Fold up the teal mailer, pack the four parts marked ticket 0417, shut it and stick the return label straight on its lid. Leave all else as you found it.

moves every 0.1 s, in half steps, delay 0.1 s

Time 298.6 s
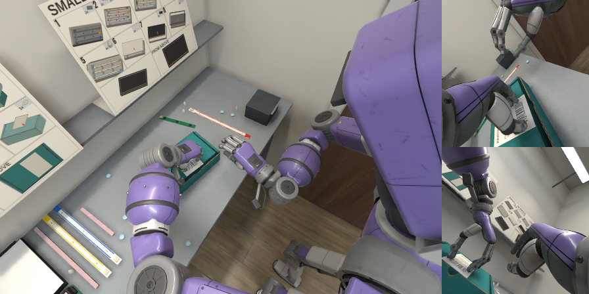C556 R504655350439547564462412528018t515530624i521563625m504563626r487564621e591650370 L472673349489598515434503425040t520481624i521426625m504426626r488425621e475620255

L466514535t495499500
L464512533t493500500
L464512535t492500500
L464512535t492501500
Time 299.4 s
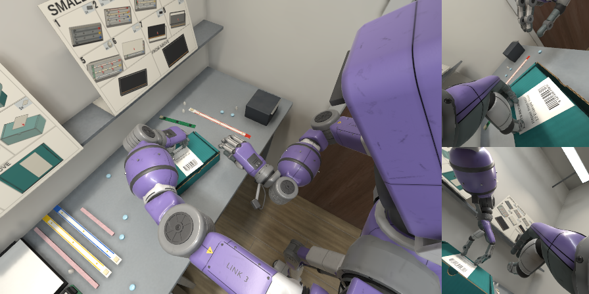C556 R504655350439547564461412528018t515530624i521563625m504563626r487564621e591650370 L460672362489598515433504425039t512480624i521426625m504426626r488425621e486617278

L499476502t501502500
Lt504500500
L500498500
hold
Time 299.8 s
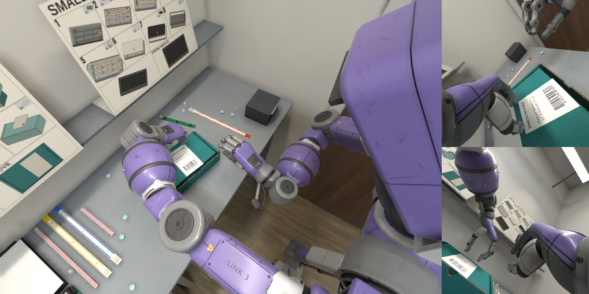C556 R504655350439547564461412528018t515530624i521563625m504563626r487564621e591650370 L460669362489598515433504426040t514481624i521426625m504426626r488425621e485616277

Lt501500500
R504500501t500497501i500504500m500503500r500503500 L497494497t501503500i500497500m500497500r500497500
R523492516t500491501i500509500m500509500r500509500 L487466475500496500500t501508500i500492500m500492500r500492500
R545486533t500486500i500514500m500513500r500514500 L476436451500492500500t500513500i500487500m500487500r500487500e451472424
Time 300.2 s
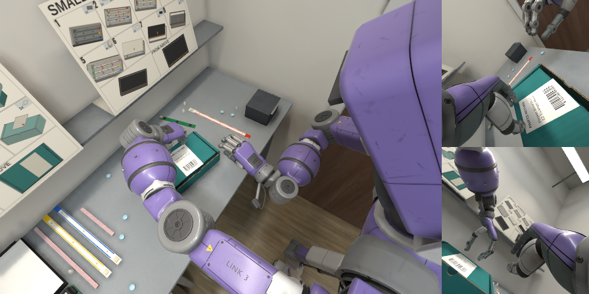C556 R505654351439547564461412528024t515527625i521566625m504566626r487567622e593649371 L459666360489598515434504425045t515483624i521423625m504423626r488422621e483615274

R558482542t500483500i500517500m500517500r500513500 L466432426500490500500t500512500i500488500m500488500r500488500e448468407
R555484540t500487500i500513500m500513500r500512500 L463446413500490500500e457478402
R532490526t500492500i500508500r500508500 L461458407500492500500t500504500e468484403
R512498511 L460466403498492499500e476486409
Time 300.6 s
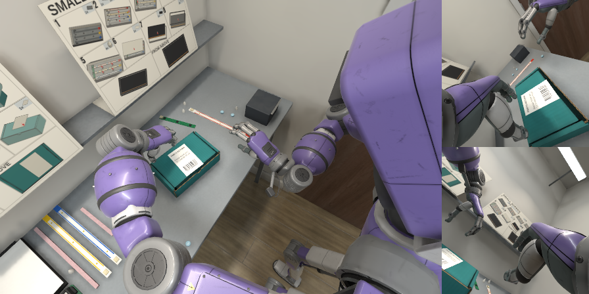C556 R516651359439547564461412528058t515511625i521583625m504583626r487583622e606643377 L451654343486598515440503420069t515495624i521411625m504411626r488411622e473610254

L460468405498492499500e485486413
L464472410500492500500e490488420
L479482441500494500500
hold
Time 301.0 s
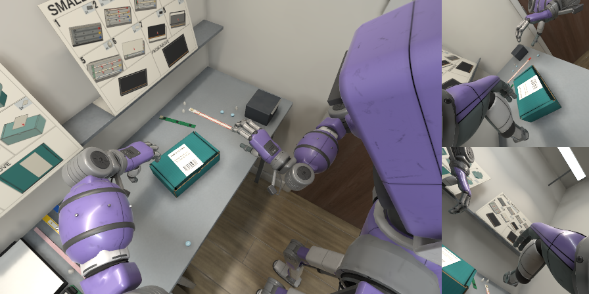C556 R516651359439547564461412528059t515510625i521584626m504584626r487584622e606643377 L444648326485598514444503417070t515496624i521411625m504411626r488410621e471607238

hold
L499502502
hold
hold
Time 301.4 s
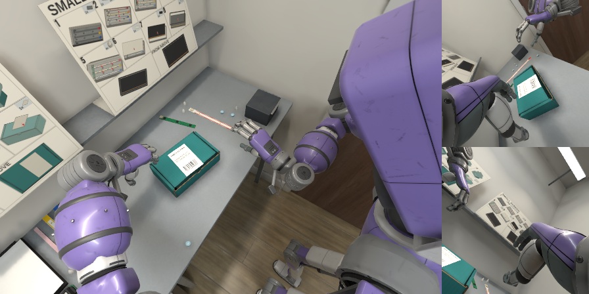C556 R516651359439547564461412528059t515510625i521584626m504584626r487584622e606643377 L444648326486598513444503417070t515496624i521411625m504411626r488410621e471607238

R502500499
R502500499
hold
hold
hold
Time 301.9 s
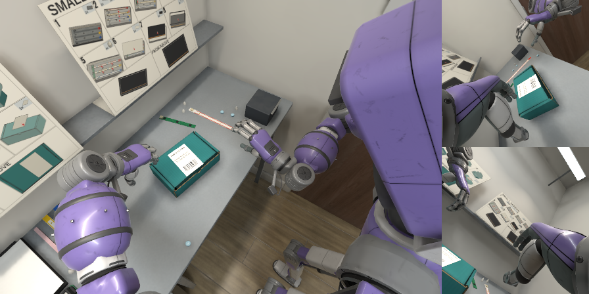C556 R516651359439547564461412528059t515510625i521584626m504584626r487584622e606643377 L444648326486598513444503417070t515496624i521411625m504411626r488410621e471607238

hold
hold
hold
hold
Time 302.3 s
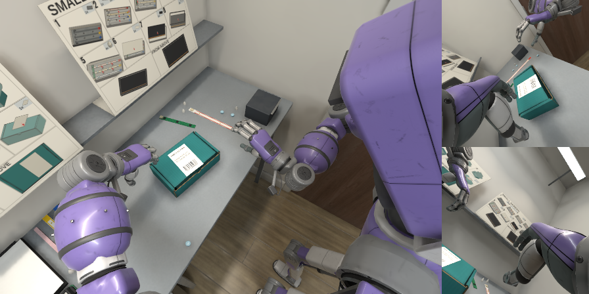C556 R516651359439547564461412528059t515510625i521584626m504584626r487584622e606643377 L444648326486598513444503417070t515496624i521411625m504411626r488410621e471607238

hold
hold
hold
hold
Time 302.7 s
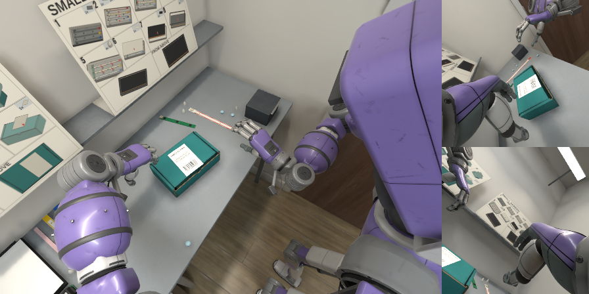C556 R516651359439547564461412528059t515510625i521584626m504584626r487584622e606643377 L444648326486598513444503417070t515496624i521411625m504411626r488410621e471607238

done
